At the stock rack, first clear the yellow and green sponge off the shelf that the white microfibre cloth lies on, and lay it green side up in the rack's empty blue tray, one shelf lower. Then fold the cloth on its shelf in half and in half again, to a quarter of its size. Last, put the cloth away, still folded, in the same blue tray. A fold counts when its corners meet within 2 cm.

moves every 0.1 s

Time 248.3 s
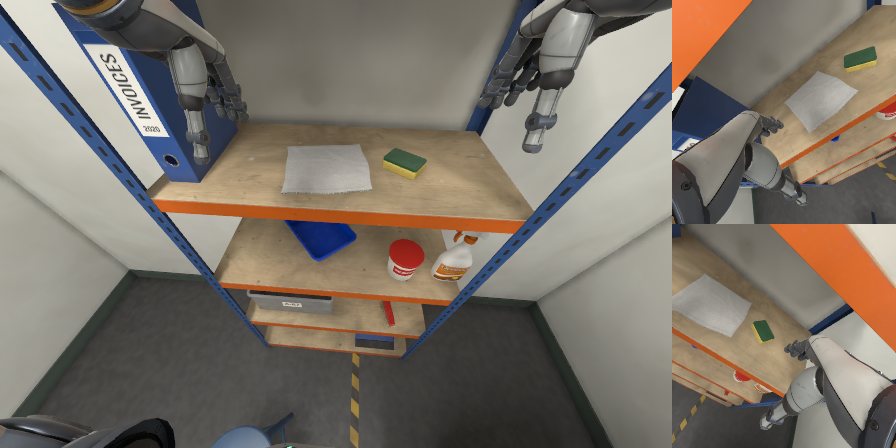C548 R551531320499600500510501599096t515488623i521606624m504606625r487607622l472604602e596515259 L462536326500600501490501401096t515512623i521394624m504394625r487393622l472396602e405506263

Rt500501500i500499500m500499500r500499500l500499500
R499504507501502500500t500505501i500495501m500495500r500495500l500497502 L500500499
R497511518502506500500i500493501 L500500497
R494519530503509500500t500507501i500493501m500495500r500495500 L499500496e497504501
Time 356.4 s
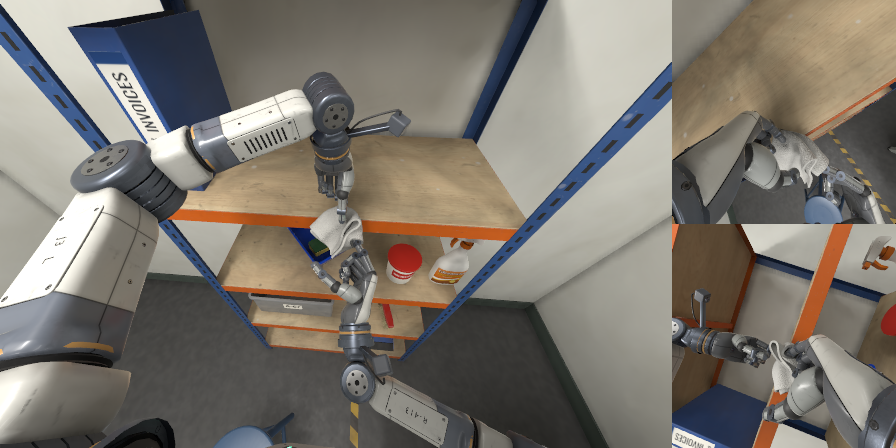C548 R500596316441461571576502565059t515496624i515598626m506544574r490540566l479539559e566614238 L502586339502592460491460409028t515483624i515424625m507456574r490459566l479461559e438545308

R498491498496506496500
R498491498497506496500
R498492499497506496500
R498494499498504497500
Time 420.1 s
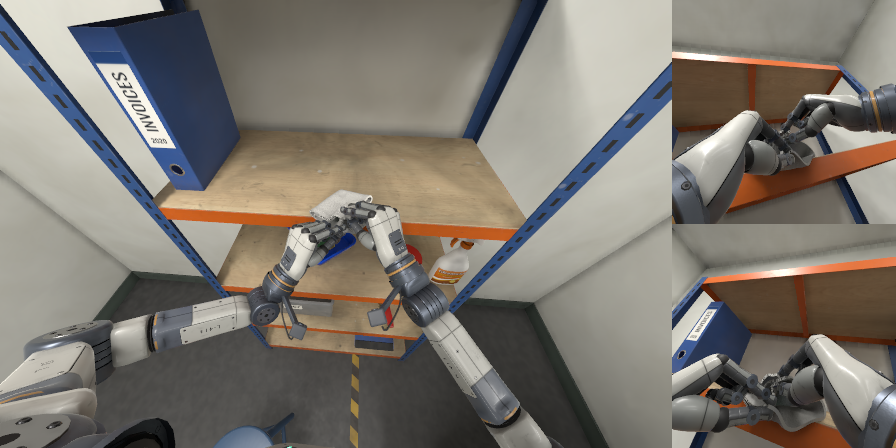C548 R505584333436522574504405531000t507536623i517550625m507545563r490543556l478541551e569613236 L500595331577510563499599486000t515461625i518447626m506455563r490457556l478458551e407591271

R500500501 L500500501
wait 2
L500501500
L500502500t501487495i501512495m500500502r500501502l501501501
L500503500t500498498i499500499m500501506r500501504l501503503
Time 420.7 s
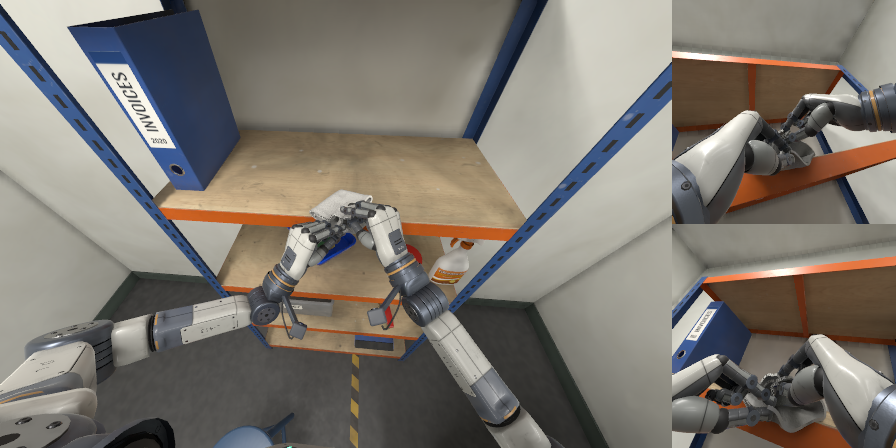C548 R505584333436522574504405531000t507536623i517550625m507545563r490543556l478541551e569613236 L500595331577510563499599486000t515461625i517447626m506455563r490458556l478458551e408591271

L500504500t500506499i498493499m500503509r500502508l500502505
L499503499t500507499i499492499m500501508l500501504
L498502498t500507500i499492500m500501504
L495502496t500503500i499496500m500500502r500500502l500500502
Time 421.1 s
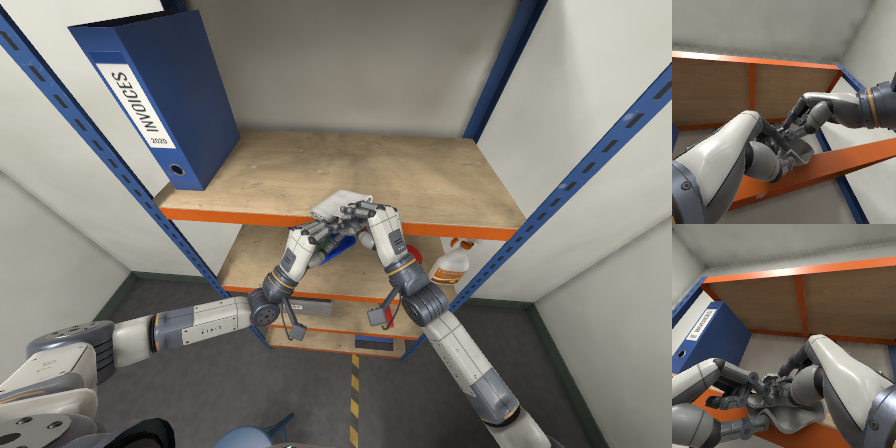C548 R505584333436522574504405531000t507536623i517550625m507545563r490543556l478541551e569613236 L500597330577510563499599486004t515467624i516439625m507457573r490460564l478460556e408591271

L492502493i500499500m500499502r500500502
L490501492l500500502
L490500492
L494499495
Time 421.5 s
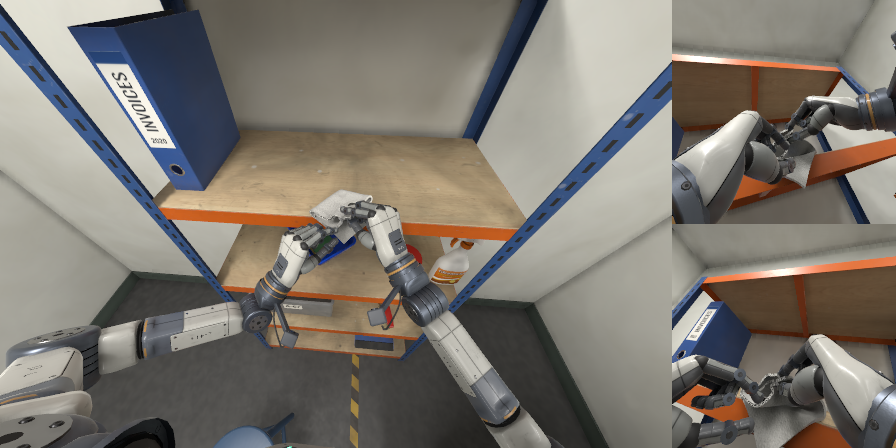C548 R505584333436522574504405531000t507536623i517550625m507545563r490543556l478541551e569613236 L496597328577510563499599486006t515468624i516438625m507456575r490460566l478460558e405589269

L498500498l501500501
hold
hold
Ll500501501
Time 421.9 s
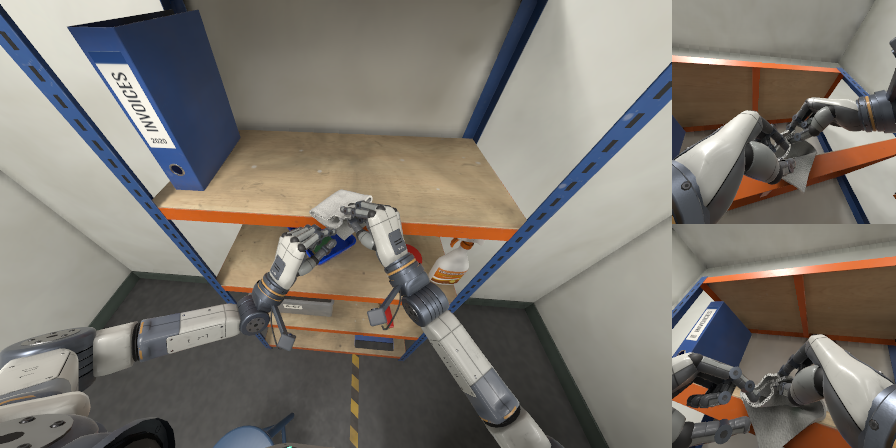C548 R505584333436522574504405531000t507536623i517550625m507545563r490543556l478541551e569613236 L495597327577510563499599486006t515468624i516438625m507456575r490460566l479460559e404589268

hold
hold
hold
L498499501t500507500i499493500
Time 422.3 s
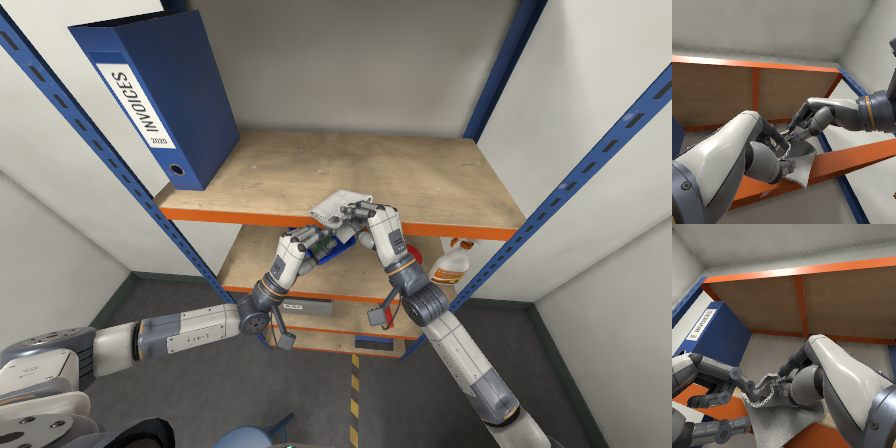C548 R505584333436522574504405531000t507536623i517550625m507545563r490543556l478541551e569613236 L495597327577510563499599486006t515468624i516438625m507456575r490460566l479461560e404589269

L497498502501500500500t500519500i499481500
L496498503t500519500i499481500
L496498503i500488500
L497498502
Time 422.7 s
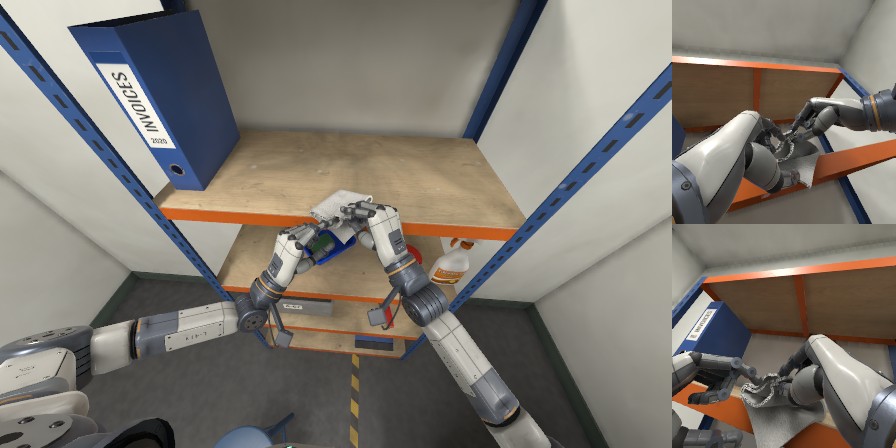C548 R505584333436522574504405531000t507536623i517550625m507545563r490543556l478541551e569613236 L494596328577509563499599487034t515487624i515419625m507456575r490460566l479461560e403588269

L497498502
L496498502501500500500
L496498503
L497498503
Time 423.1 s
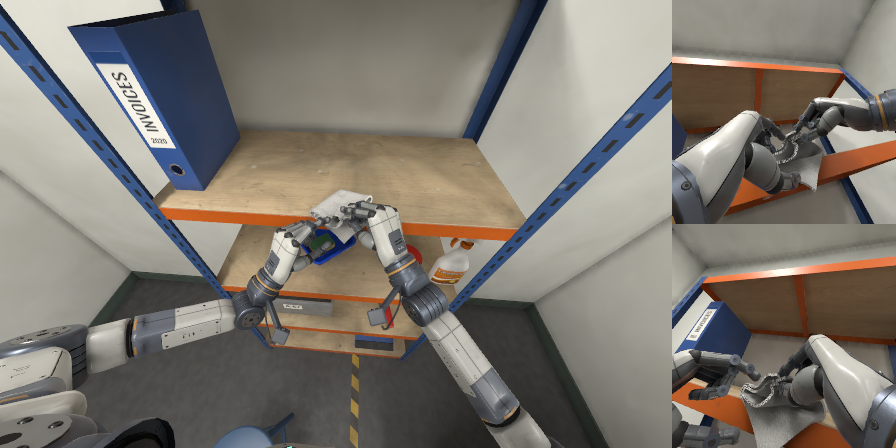C548 R505584333436522574504405531000t507536623i517550625m507545563r490543556l478541551e569613236 L492595329577509563499599487036t515488624i515419625m507456575r490460566l479461560e403587269

L497498502
L496498502
L496498502
hold
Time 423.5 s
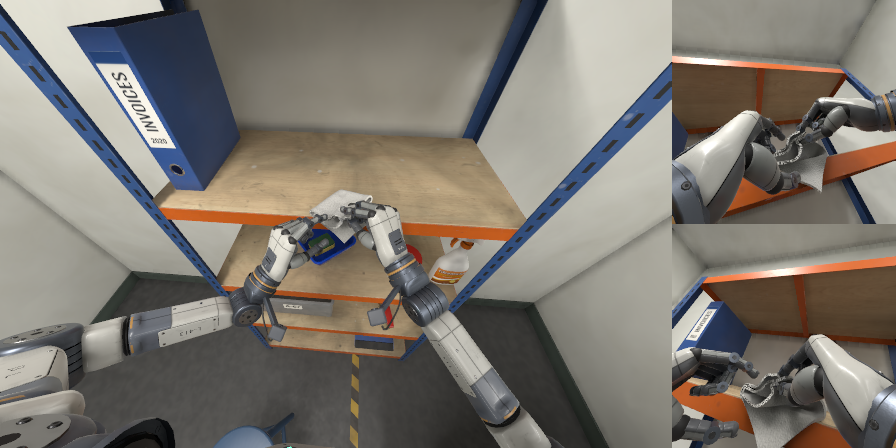C548 R505584333436522574504405531000t507536623i517550625m507545563r490543556l478541551e569613236 L491594330577509563499599487036t515489624i515419625m507456575r490460566l479461560e402586269

hold
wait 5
R500502498502500500500
R500504495504500499500
R499506494505500499500
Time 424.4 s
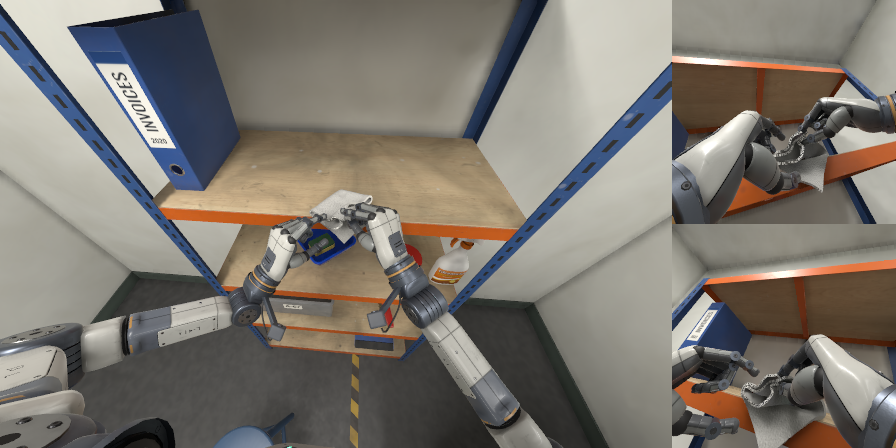C548 R505585332436520575503404528000t507536623i517550625m507545563r490543556l478541551e569613235 L491594330577509563499599487036t515489624i515419625m507456575r490460566l479461560e402586269

R499505495505500500500
R500505495505500500500
R500506495505500499500
R499505495504500500500
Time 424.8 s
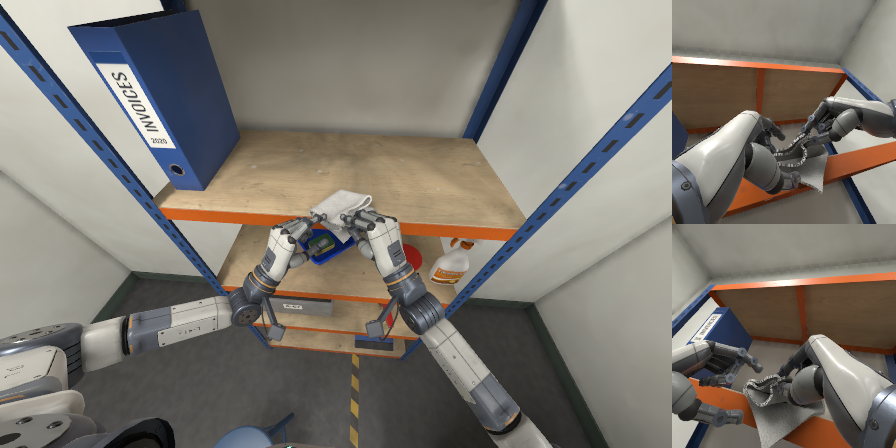C548 R505587329437515576502402521000t507536623i517550625m507545563r490543556l478541551e570612234 L491594330577509563499599487036t515489624i515419625m507456575r490460566l479461560e402586269

R499505495504500500500
hold
R500501499
hold
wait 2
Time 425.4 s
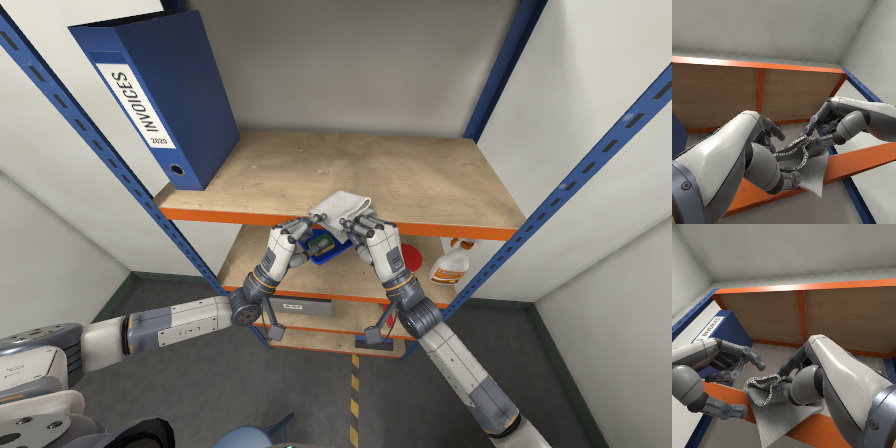C548 R504588328437512576502402518000t508536624i517550625m507545563r490543556l478541551e570612233 L491594330577509563499599487036t515489624i515419625m507456575r490460566l479461560e402586269

L499491499t500493500i500505500
L498482498
L498479497501500500500i500505500
L498478497t500496500i500505500
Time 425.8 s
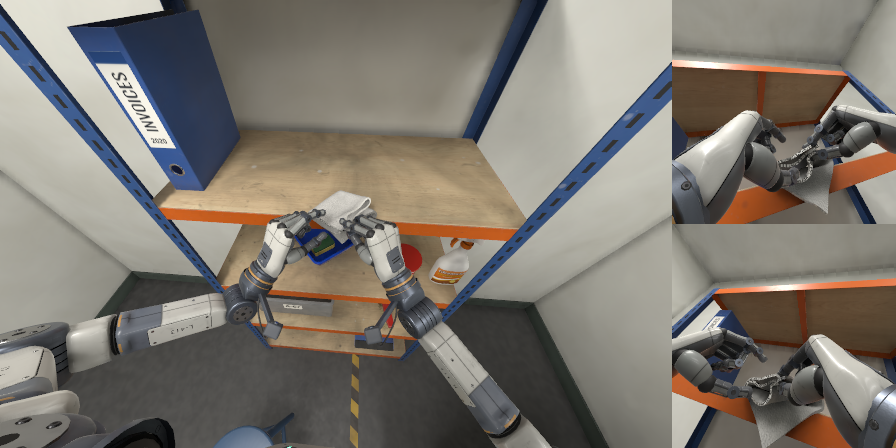C548 R504588328437512576502402518000t508536624i517550625m507545563r490543556l478541551e570612233 L490588329577509563499599488028t515482624i515423625m507456575r490460566l479461560e400583268

L498478499t500497500i500505500
L499478501499500500500t500497500i500505500
L500482503496499505500t500496500i500505500
L501486505493498511500t500496500i500505500
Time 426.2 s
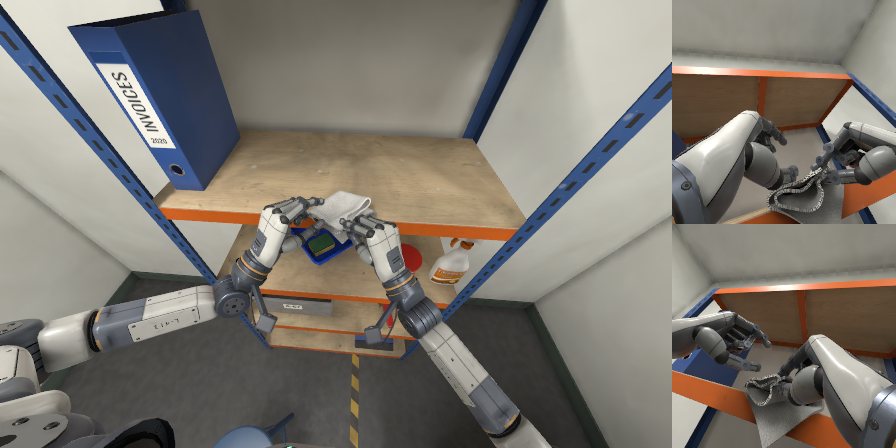C548 R504588328437512576502402518000t508536624i517550625m507545563r490543556l478541551e570612233 L490580330577512563496599485021t515479624i515429625m507456575r490460566l479461560e396578267

L502489507491497514500t500496500i500505500
L503490508490497515500t500496500i500505500
L504491508490497514500t500496500i500505500
L504493508491497514500t500496500i500505500e496483506
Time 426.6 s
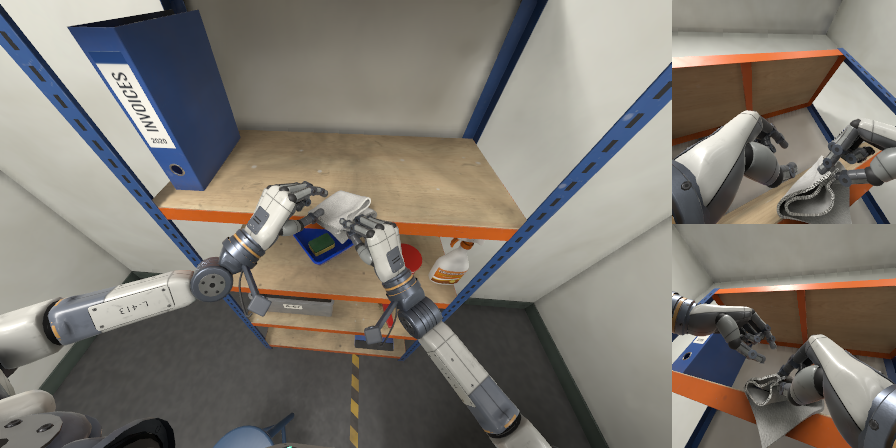C548 R504588328437512576502402518000t508536624i517550625m507545563r490543556l478541551e570612233 L491576333568537563477593471013t515474624i515436625m507456575r490460566l479461560e393572267

L504494508491498513500t500495500i501505500
L504496508491498513500t500495500i501505500
L506498510491497512500t500495500i501505500
L507500513490496511500t500495500i500505500
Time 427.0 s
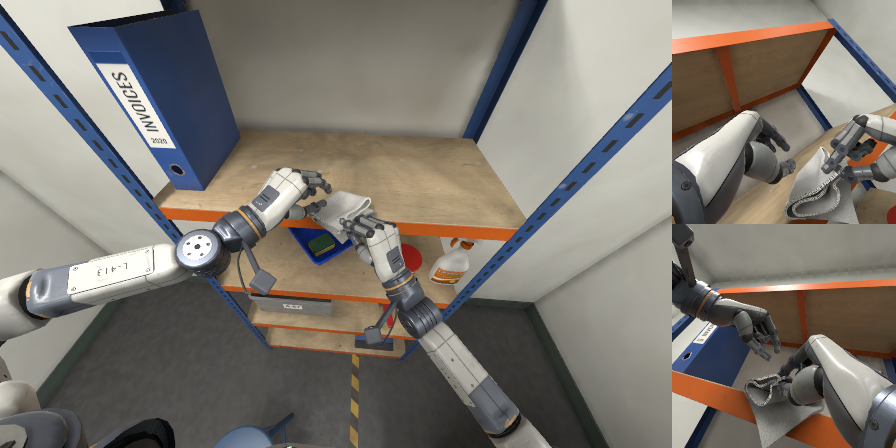C548 R504588328437512576502402518000t508536624i517550625m507545563r490543556l478541551e570612233 L492574337558556559462583459004t515468624i516442626m507456575r490460566l479461560e393563272

L509503517488496511500t499495500i500505500
L511506519486495512500t499495500i500505500
L512507519486495512500t500495500i501505500
L512508519486495512500t500495500
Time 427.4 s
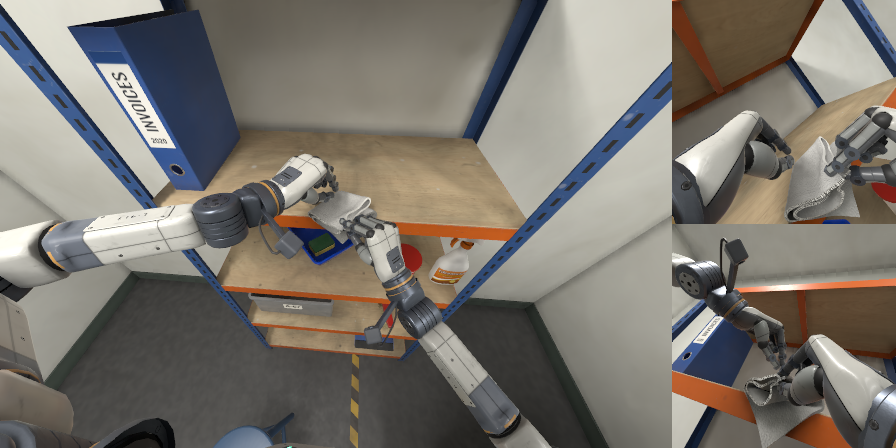C548 R504588328437512576502402518000t508536624i517550625m507545563r490543556l478541551e570612233 L496577345543575550453566442000t515462625i516447626m507456575r490460566l479461560e400554284

L511508519487495512500t500495500
L509508515489496510500t500496499i500504499m500500499l500500499
L507509510492497507500t500495498i500505498m500500497r500500498l501499498
L504510506496498503500t501495498r500500497l501500498
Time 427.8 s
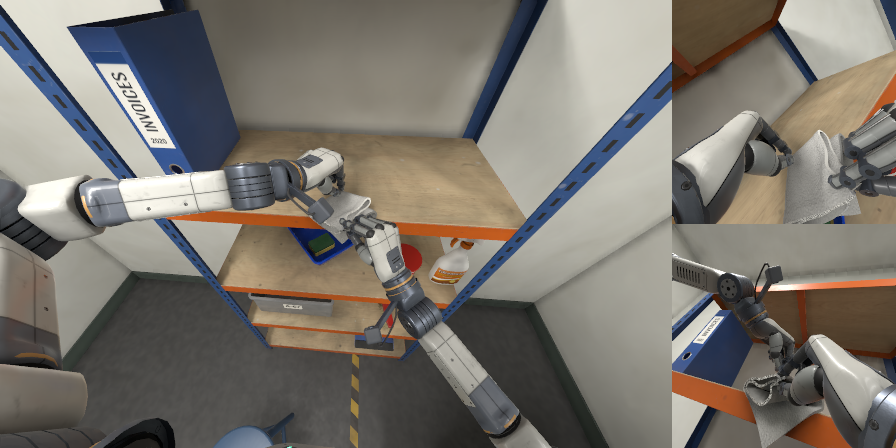C548 R504588328437512576502402518000t508536624i517550625m507545563r490543556l478541551e570612233 L500581351529588539448548429000t515460625i517449625m507456574r490460566l479461559e409547294

L502510503m500500497r500500497l501500497
L501511501m500500497r500500497l500500498
L501510500500500500500m500500497r500499498l500499498
L501511500r500499498
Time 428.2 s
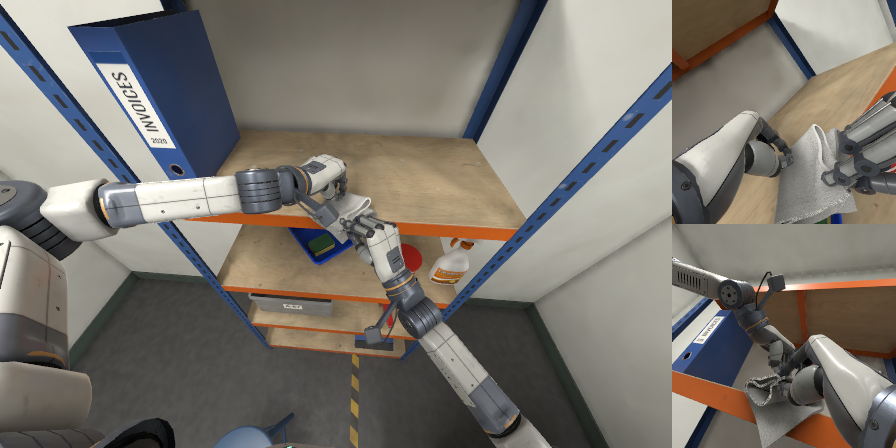C548 R504588328437512576502402518000t508536624i517550625m507545563r490543556l478541551e570612233 L501585352528588538449547428000t515460624i517449625m507456570r490460562l479461556e410549295

L501510501t501492498i502509497
L500506500t502487496i503514495m500500498r500499498l500500499
L500502500t502485494i503517493m500500497r500499497l500500498
Lm500500497
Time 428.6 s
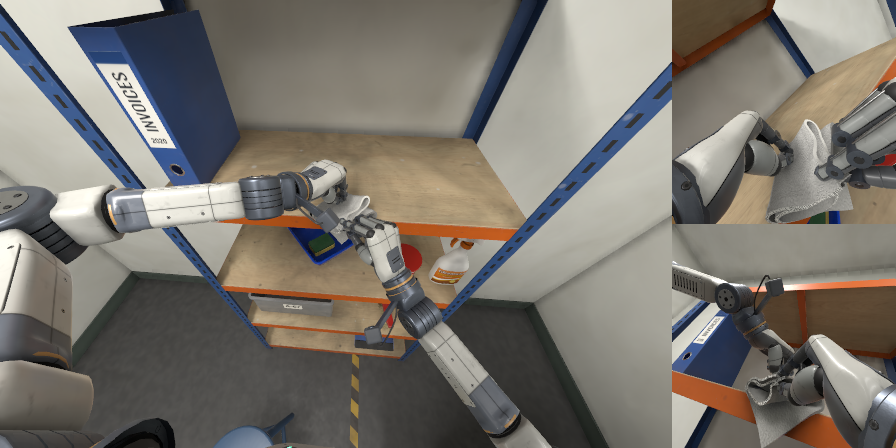C548 R504588328437512576502402518000t508536624i517551625m507545563r490543556l478541551e570612233 L501588352528588538449547428000t515459624i520450625m507456567r490458560l479460555e410551295

Lm500500497r499499497l500499498
Ll500499498
Lm500499498
Lm500499498r500499499l500499498
R500500501
R500500503 L500501504
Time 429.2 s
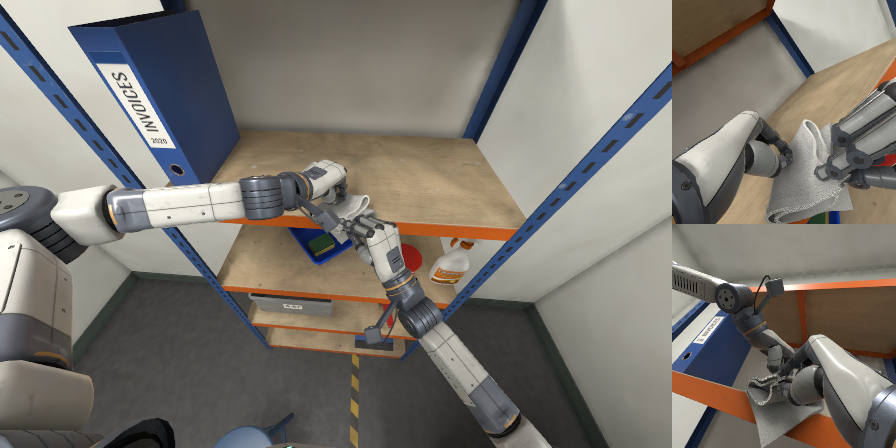C548 R504588328437512576502402518000t508536624i517551625m507545563r490543556l478541551e570612234 L501588352528588538449547428000t514459624i518450625m507455563r490457556l478458551e410551295

R500501506 L500501507
R500501507 L500502507
R500501506 L501501507
R500501506 L501501507e503496503
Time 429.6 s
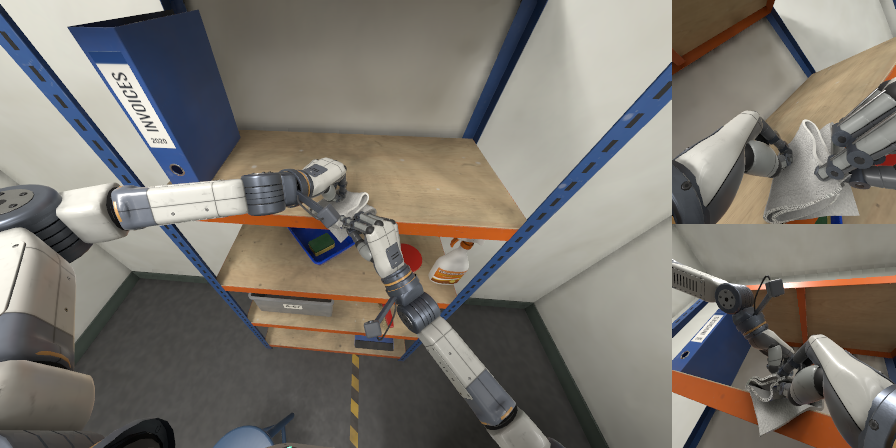C548 R504588331437512576502402517000t508536624i517551625m507545563r490543556l478541551e570612236 L501588354528588538449547428000t514459624i518450625m507455563r490457556l478458551e411551296

R500501507 L501501508
R500501507 L501500508
R500501506 L501501507
R500501506 L500501508
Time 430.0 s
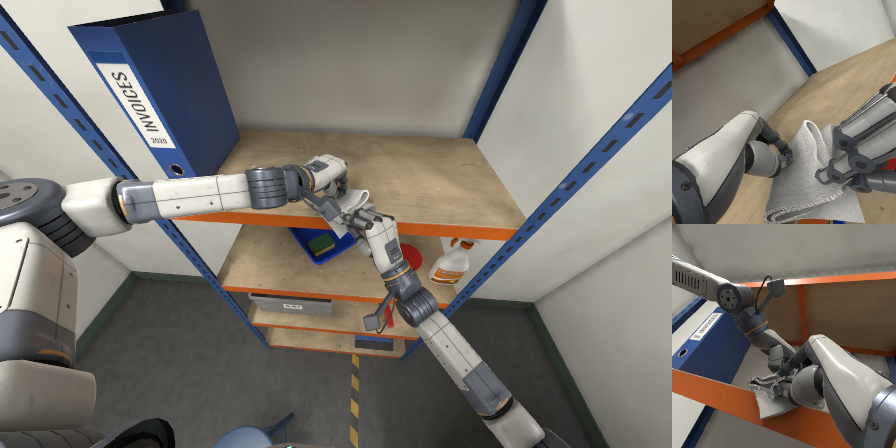C548 R504589333437512576502402518000t508536624i517551625m507545563r490543556l478541551e570612238 L501588357528588538449547428000t514459624i518450625m507455563r490457556l478458551e413550297

R500501506 L501501507
hold
hold
hold
hold
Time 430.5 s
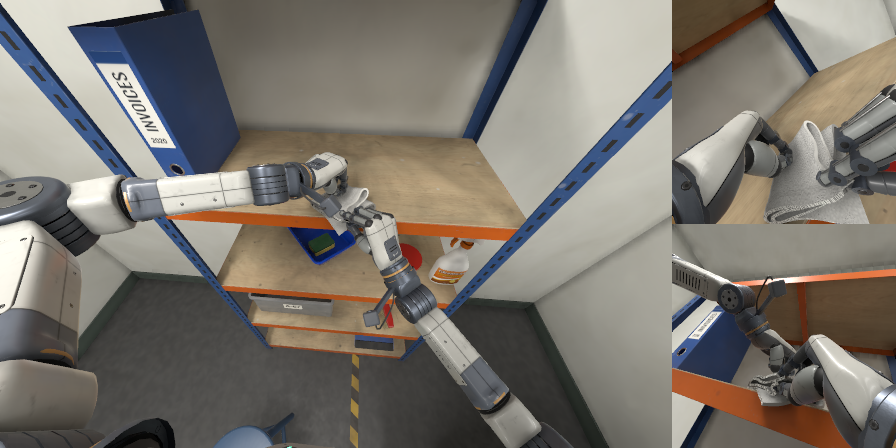C548 R504589335437512576502402518000t508536624i517551625m507545563r490543556l478541551e570612240 L502588359528588538449547428000t514459624i518450625m507455563r490457556l478458551e413550297

L500501501
Rt508510498i501491497m500499503r500499502l500499501
R500499501t507501500i499504500m500498507r500498507l501498505
Rt507496501i498512501m500500508r500499506l501497506
Rt508496501i498514501m500500506r500499504l500499507
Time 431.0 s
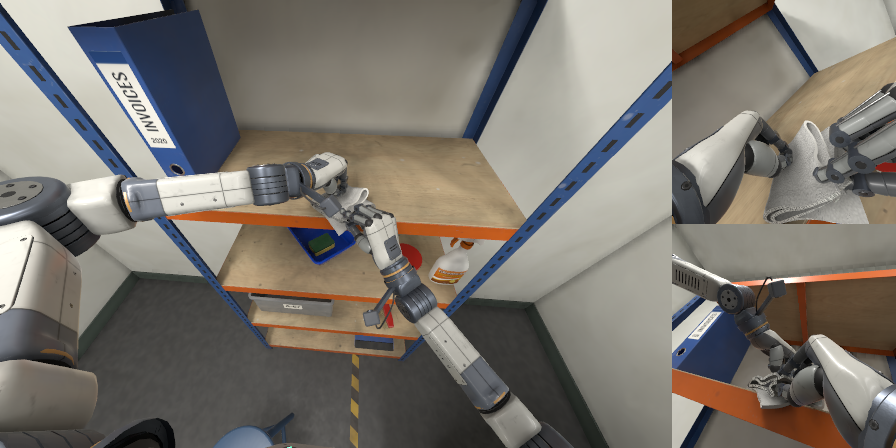C548 R504589335437512576502402517002t511533624i516556627m507544570r490541562l479539556e569612240 L502588359528588538449547428000t514459624i518450625m507455563r490457556l478458551e413550297

Rt508498500i498515499m500500505r500500502l500500504
Rt505499500i499508498r500500502
Rt501500500i500500499r500500502
R500500500t499500500i501496500r500500502l500500501
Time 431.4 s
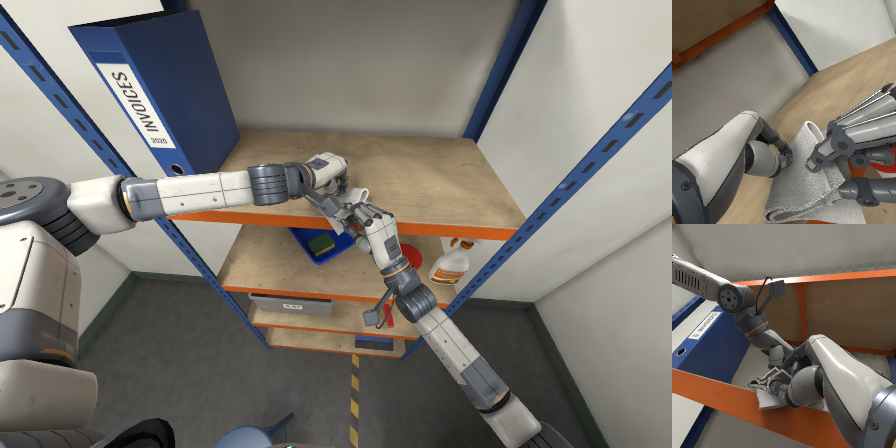C548 R504589335437512576502402517007t517532624i515565626m507543574r490541564l479539559e569612240 L502588359528588538449547428000t514459624i518450625m507455563r490457556l478458551e413550297

Rt499505499i501495499r500499501
R500499500t500512497i502491497m500500497r500500499l500500498
Rt500513497i501490497r500500497l501500497
R501500500t500509498i501493498m500500497
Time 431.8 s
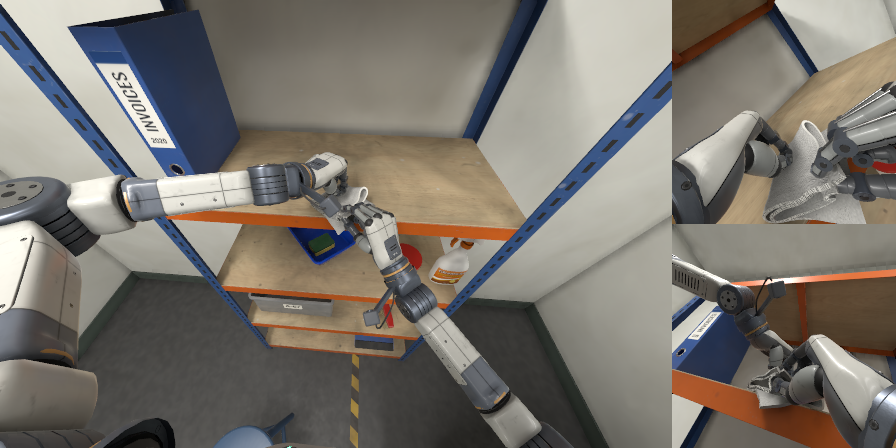C548 R504588335437512576502402517000t516539623i516559624m507543571r490541563l479539557e570612240 L502588359528588538449547428000t514459624i518450625m507455563r490457556l478458551e413550297

R503500497t500506498i501495498m500500497r500500497l501501497
R505499494t500504499i501496499m500500497r500500497
R507499491t500502499i500498499m500500497l500500498
R509499490t499501500i499499500m500500497r500501498l500501498
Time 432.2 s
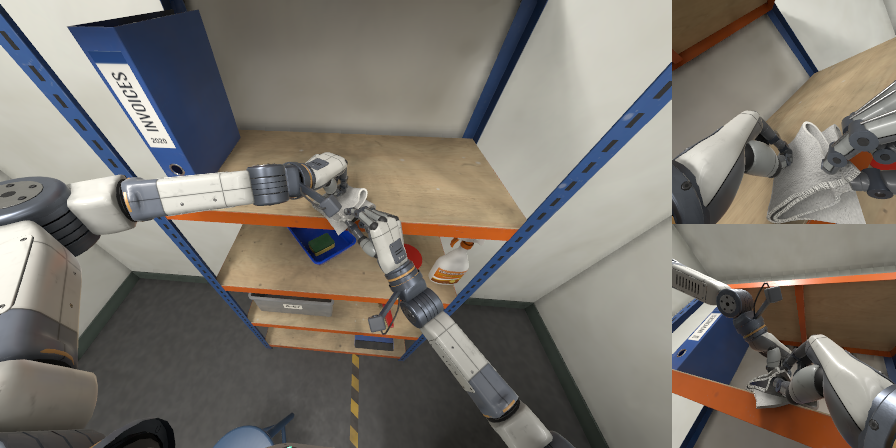C548 R507588332437513576502402518000t516538624i516560624m507543568r490541560l479540555e571612237 L502588359528588538449547428000t514459624i518450625m507455563r490457556l478458551e413550297

R510498488t499500500i499500500m500501499r500501499l500501499
R511498488m500500501r500500501l500500501
R510498489t500499500i500501500m500500503r500499502l500499502
R507499492t500494501i500502501m500498505r500497504l501498504
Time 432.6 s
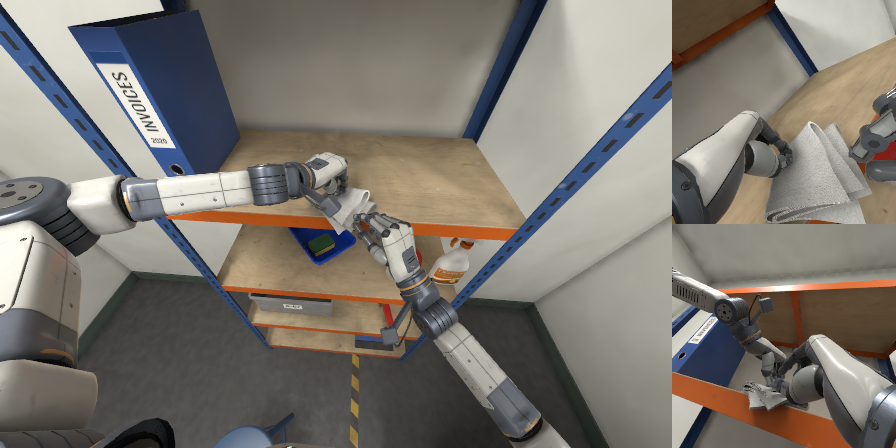C548 R511587327437512576502402517000t515538624i516560624m507543569r490541561l478540555e575610232 L502588359528588538449547428000t514459624i518450625m507455563r490457556l478458551e413550297

R503500496t500494501r500498504
R501500499m499499503r500500502
Rm499501502r500500502l500500502
Rr500501501
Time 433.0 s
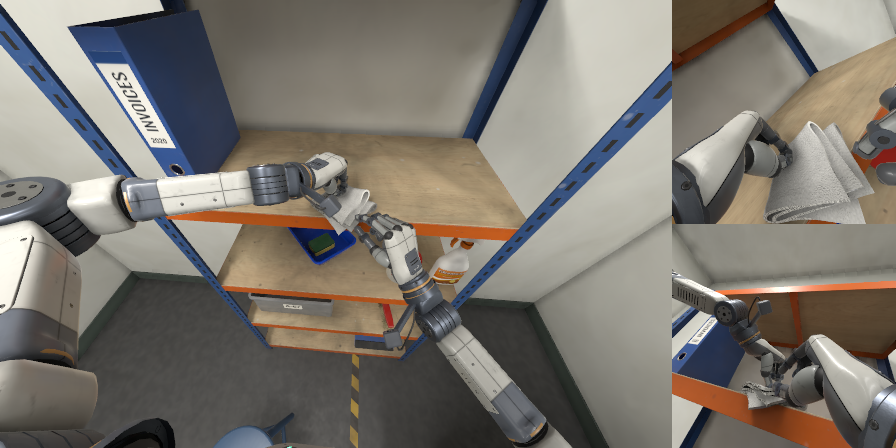C548 R512587326437512576502402518005t515533624i516562625m506543573r491539565l479538559e576610231 L502588359528588538449547428000t514459624i518450625m507455563r490457556l478458551e413550297

Rr500500502
Rm500501501r499501501
hold
L500499501
L500494500
L498488500
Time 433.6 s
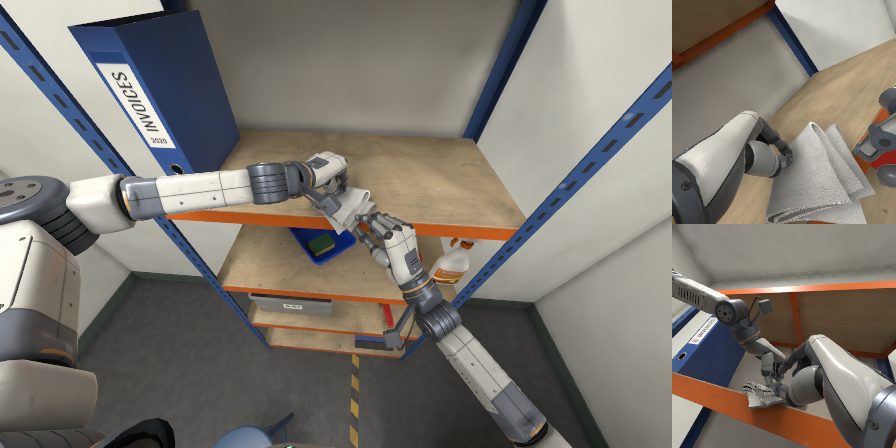C548 R511587326437512576502402518005t515533624i516562625m506544574r490540566l479539559e576610231 L502588359528588538449547428000t514459624i518450625m507455563r490457556l478458551e413549297

L493486497502501498500
L487487493505503496500
L478488489508504494500
L473489487509505492500
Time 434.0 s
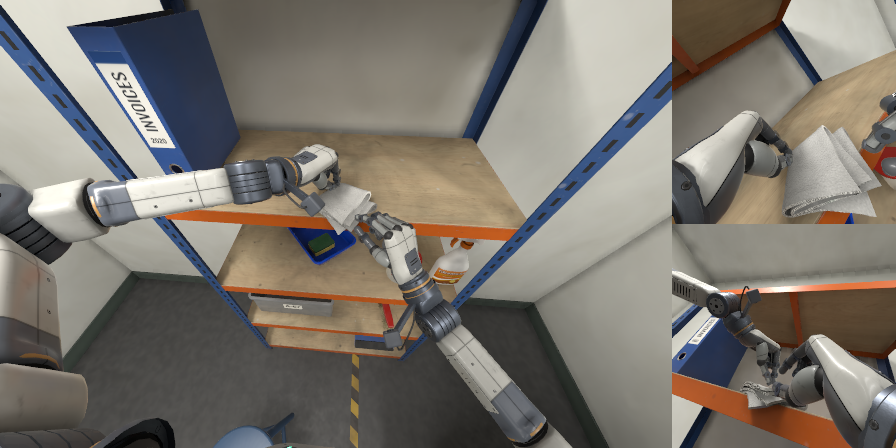C548 R511587326437512576502402518005t515533624i516562625m506544574r490540566l479539559e576610231 L496581356533584543449555434000t514459624i518451625m507455563r490457556l478458551e406549291

L475492488508505493500
L482494491506504495500i502514494
L491497495503502497500
L498500499501500499500t502494498i501505498m500499498r500499498l500499499
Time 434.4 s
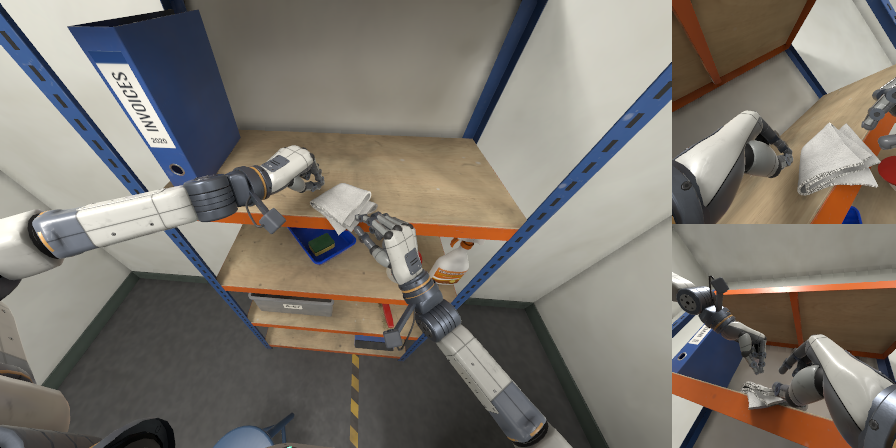C548 R511587326437512576502402517005t515533624i516562625m506544574r490540566l479539559e576610231 L488578353542577548450564442000t514459624i517450625m507455563r490457556l478458551e398553282

Lt501496499i500503499m500500501r500501500l501500501
Lt501497499m500501503r500502502l501501502
R501500500 L500500497501500499500i500503499m500501504l501502502
R506501498 L502502485504498497500t501502499i500497500m500501505r500502503l501502502
